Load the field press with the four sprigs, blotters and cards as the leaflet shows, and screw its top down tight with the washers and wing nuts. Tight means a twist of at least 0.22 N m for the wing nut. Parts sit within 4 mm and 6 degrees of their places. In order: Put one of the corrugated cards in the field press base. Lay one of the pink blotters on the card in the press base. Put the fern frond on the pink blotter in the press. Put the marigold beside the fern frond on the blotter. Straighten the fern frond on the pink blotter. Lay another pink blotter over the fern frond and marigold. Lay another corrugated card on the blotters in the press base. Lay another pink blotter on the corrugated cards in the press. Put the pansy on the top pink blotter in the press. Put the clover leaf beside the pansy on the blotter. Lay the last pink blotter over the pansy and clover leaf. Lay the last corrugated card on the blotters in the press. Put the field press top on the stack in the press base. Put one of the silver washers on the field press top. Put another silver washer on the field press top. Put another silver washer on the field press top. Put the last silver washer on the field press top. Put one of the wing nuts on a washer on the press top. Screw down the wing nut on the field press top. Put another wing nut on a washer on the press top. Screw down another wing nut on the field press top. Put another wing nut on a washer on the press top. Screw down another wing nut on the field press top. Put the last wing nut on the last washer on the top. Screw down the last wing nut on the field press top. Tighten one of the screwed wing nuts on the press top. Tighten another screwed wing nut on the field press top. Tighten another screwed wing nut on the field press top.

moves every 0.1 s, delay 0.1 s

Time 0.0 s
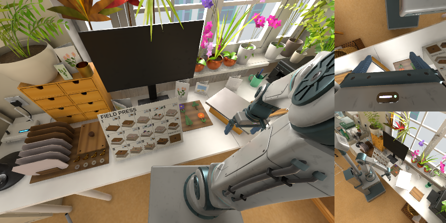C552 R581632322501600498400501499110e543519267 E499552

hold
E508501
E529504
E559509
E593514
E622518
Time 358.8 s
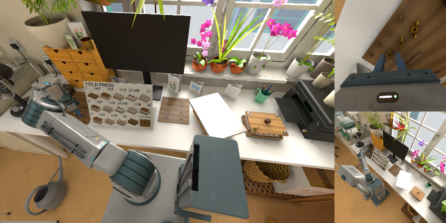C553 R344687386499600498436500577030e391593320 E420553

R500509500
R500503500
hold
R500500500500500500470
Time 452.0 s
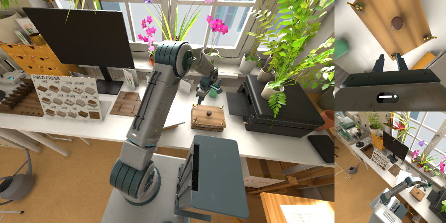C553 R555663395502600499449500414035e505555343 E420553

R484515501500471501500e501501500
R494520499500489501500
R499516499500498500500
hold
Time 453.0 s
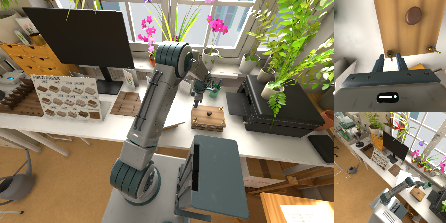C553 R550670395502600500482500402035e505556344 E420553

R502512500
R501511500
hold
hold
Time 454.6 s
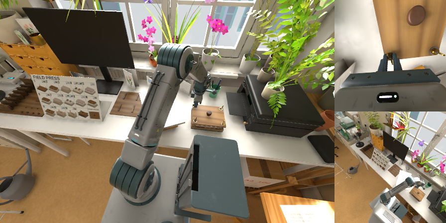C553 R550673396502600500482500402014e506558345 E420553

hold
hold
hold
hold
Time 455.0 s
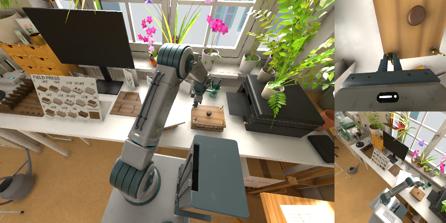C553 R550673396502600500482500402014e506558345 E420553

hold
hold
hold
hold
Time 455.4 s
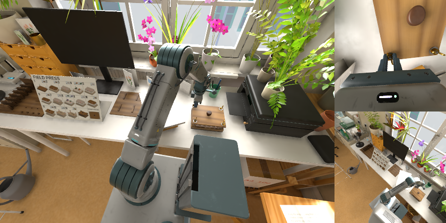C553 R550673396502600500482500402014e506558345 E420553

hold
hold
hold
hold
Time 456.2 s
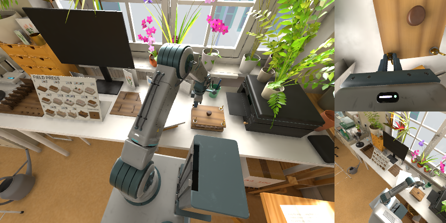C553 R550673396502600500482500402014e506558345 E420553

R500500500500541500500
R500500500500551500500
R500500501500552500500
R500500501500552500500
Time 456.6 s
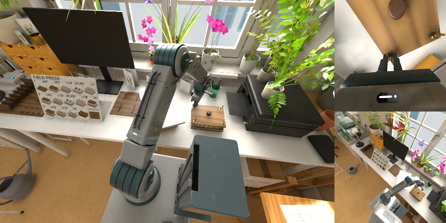C553 R549673395502600499433500426014e501559348 E420553

R500500501500552500500
R500500501500552499500
R501501501500552499500
R501500501500553499500
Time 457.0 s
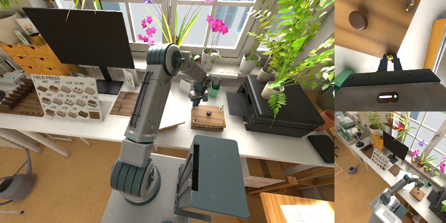C553 R548674395500600498402500480015e497561351 E420553

R501500501500553499500e482510511
R501500501500553499500
R501500501500553499500
R501500501500553500500
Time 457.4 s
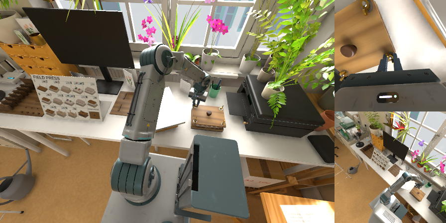C553 R547673395499600498419500558015e489566356 E420553

R501501500500554500500
R501501500500554499500
R501500500500554499500
R502500500500554500500e486514509
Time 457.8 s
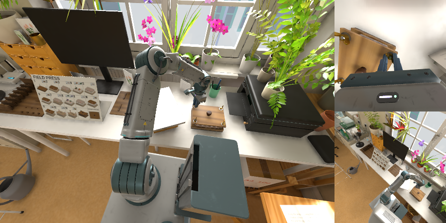C553 R547673396498600499470501595016e485569358 E420553

R502500500500550500500
R502500500500533499500
R501500499500515499500
hold
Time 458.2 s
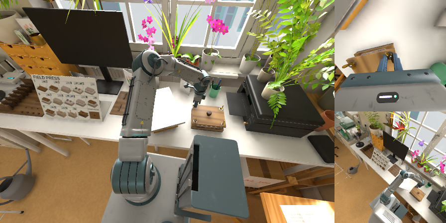C553 R548674397498600500531501595017e481573361 E420553

hold
hold
hold
R500500499
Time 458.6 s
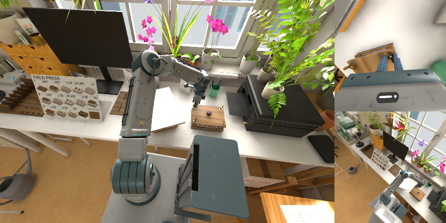C553 R548674397498600500533501594018e480573361 E420553

R500500499500502500500
R500500499500494500500
R500500499500484500518
R500500499500484500500
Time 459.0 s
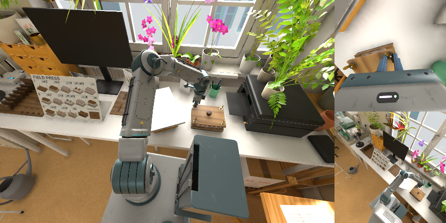C553 R548674397498600500527500596016e481572360 E420553

R500500499500492500500
hold
R499500501
hold
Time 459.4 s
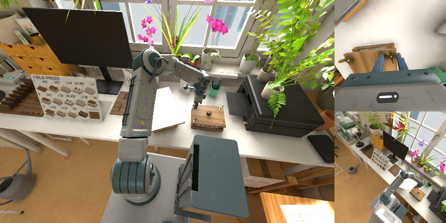C553 R548674397498600500515501599036e482572360 E420553

hold
hold
hold
hold
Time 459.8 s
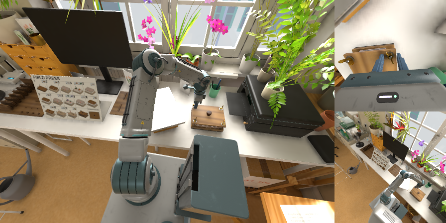C553 R547674397498600500516501599036e482572360 E420553

hold
hold
R500486499
R500473497500496500503
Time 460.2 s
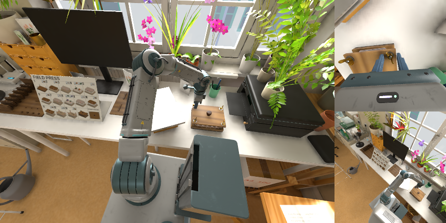C553 R547673397498600500516501599036e482572360 E420553

R500470493500479500500
R499478487500460500497
R498488484500448500500
R497495483500444500500
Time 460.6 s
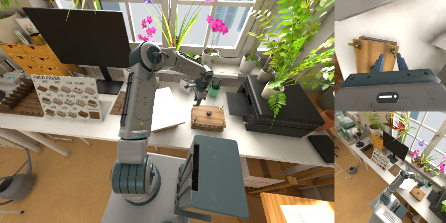C553 R547663393498600499478500598034e482563355 E420553

R498499483499443500500e511482485
R498500483499443500500e512483485
R497500483500443500500e513482483
R498500482500442500500
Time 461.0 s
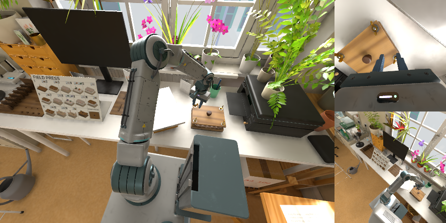C553 R546662385500600498414501551034e486554348 E420553

R498500482500442500500
R498500483500443500500
R497499483500443500500
R497500483499442500500
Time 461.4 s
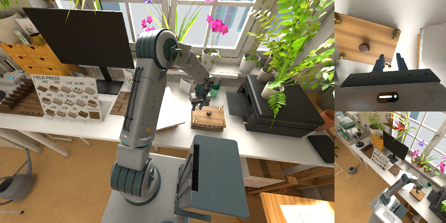C553 R547663377501600499404501471034e493547340 E420553

R498500484499442500500
R498500483500443500500
R498500482500443500500
R498501482500443500500
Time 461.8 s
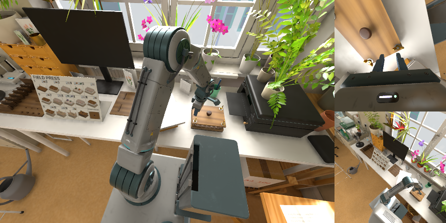C553 R547663370502600500466501406034e501541329 E420553

R498505484500447500500
R498509486500454500500
R499516491500471501500
R500520497
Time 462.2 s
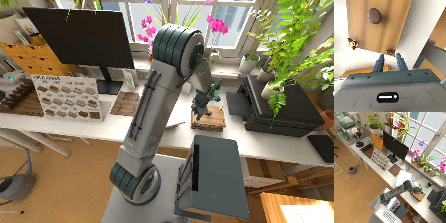C553 R546665365502600501526500404034e506539324 E420553

R500515500
hold
R500500500500500499500
hold
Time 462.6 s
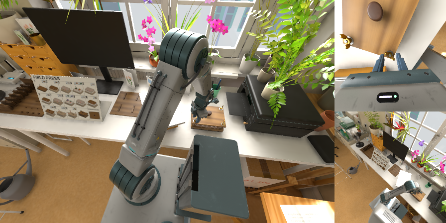C553 R546670365501600501530501405034e510542326 E420553

R500500500500500500500
hold
hold
hold
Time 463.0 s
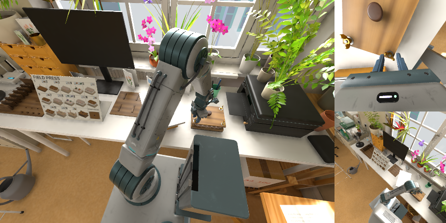C553 R546670365502600501530500405034e510542326 E420553

hold
hold
hold
hold
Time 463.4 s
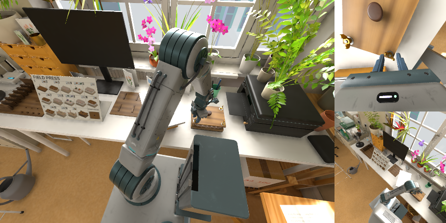C553 R546670365502600501530500405034e510542326 E420553

hold
hold
hold
hold
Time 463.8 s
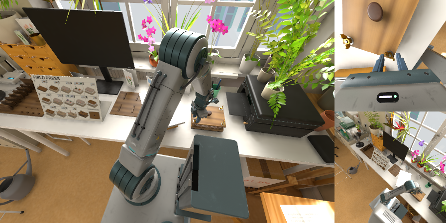C553 R546670365502600501530500405034e510542326 E420553

hold
R499499500500490500500
R499500501500480500500e509500493
R499502501500476500500e515501489
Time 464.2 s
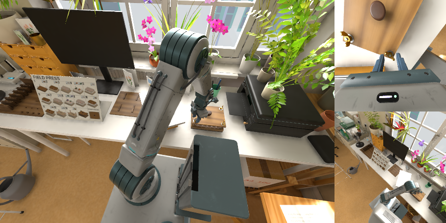C553 R546670365501600501543500410034e511542325 E420553

R499504501500479500500e518503489
R499508500500488500500e515505494
R500510500e511506499
R500508500500499500500
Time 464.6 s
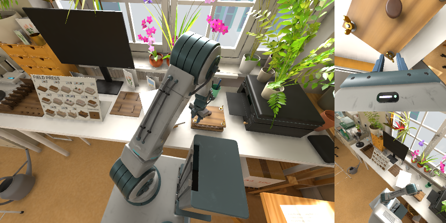C553 R546672366501600501560500420034e516543322 E420553

R500503500500500500466
hold
hold
hold
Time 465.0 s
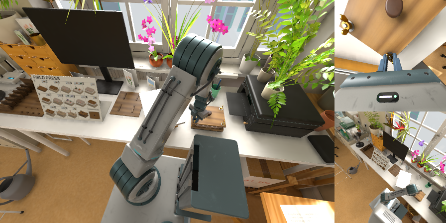C553 R546674366501600501560500420014e517544322 E420553

hold
hold
hold
hold
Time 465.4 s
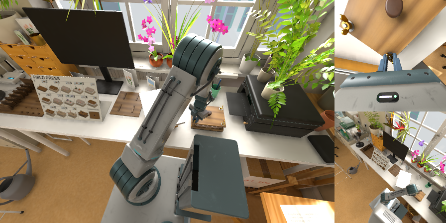C553 R546674366501600501560500420014e517544322 E420553

hold
R499500500500522500500
R499500500500544500500
R499500500500555500500
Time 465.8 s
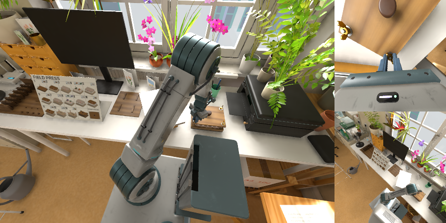C553 R546674366501600501542500409014e517544323 E420553

R499500500500556500500
R499500500500556500500
R499500500500556500500
R499500500500555500500
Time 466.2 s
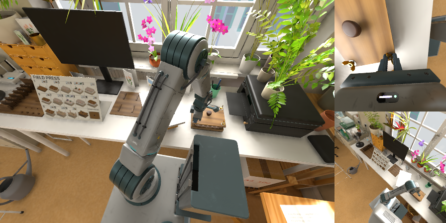C553 R546674364502600500465500406014e510544328 E420553

R499500500500556500500
R499500500500556500500
R499500500500556500500
R499500500500556500500
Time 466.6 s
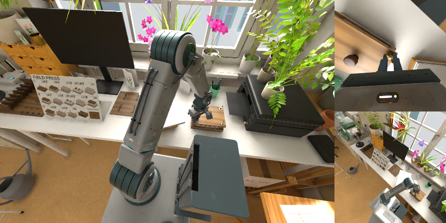C553 R545674364501600499409501459015e504545333 E420553

R499500500500557500500
R500500500500558500500e480508517
R500500500500558500500
R500500500500558500500
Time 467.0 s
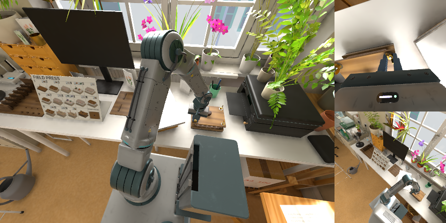C553 R544674364500600498407501536015e497547339 E420553

R500500500500558500500
R500500501500558500500
R500500501500558500500
R500500500500559500500
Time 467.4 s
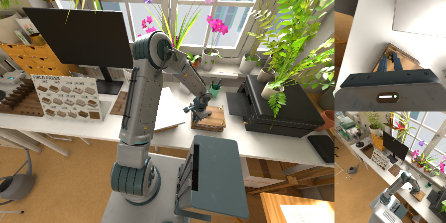C553 R543674365499600499459501591018e489551344 E420553

R499500500500556500500
R499500500500538500500
hold
hold
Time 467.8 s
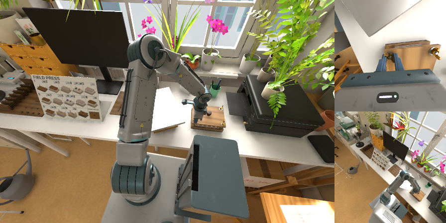C553 R543674366498600500517501598021e483555349 E420553

hold
R499500499500493500500
R499500499500484500515
R499500499500486500500
